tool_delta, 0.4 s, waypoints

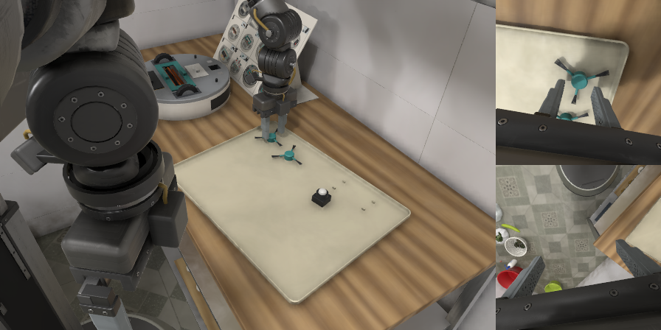R -96 332 220, 0 100 0, 16 0 99, 110. L 72 630 891, 0 100 0, 84 0 53, 42. Base. Camera 668, 0 64 76, 100 0 0

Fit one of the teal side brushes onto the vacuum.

R500500500 L501501522 B500500500
